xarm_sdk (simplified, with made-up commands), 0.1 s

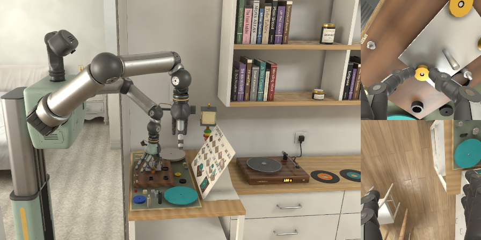R 571 -198 453, 0 0 -100, 0 100 0, 126, tips 0 -75 145, 23 74 147, 0 74 147, -23 74 147. L 441 317 76, -4 -3 -100, 73 69 -5, 18, tips 0 20 144, 23 -99 132, 0 -15 146, -23 -100 132. Base. Camera 519 -1476 954, 4 95 -32, 100 -3 2
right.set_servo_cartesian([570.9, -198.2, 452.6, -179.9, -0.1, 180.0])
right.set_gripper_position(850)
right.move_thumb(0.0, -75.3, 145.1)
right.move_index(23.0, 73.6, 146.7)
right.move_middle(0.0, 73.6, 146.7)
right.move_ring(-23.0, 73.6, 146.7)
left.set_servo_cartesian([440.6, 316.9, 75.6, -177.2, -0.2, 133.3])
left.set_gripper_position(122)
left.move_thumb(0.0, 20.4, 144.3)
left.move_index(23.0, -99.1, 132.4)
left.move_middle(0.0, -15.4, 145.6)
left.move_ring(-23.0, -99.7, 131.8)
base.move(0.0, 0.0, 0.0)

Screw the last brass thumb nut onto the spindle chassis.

right.set_servo_cartesian([570.8, -198.5, 452.8, -179.9, -0.1, 180.0])
left.set_servo_cartesian([441.7, 316.5, 76.5, -177.1, -0.2, 106.3])
left.set_gripper_position(8)
left.move_thumb(0.0, 14.4, 143.3)
left.move_index(23.0, -92.9, 137.7)
left.move_middle(0.0, -8.4, 143.6)
left.move_ring(-23.0, -93.7, 136.8)
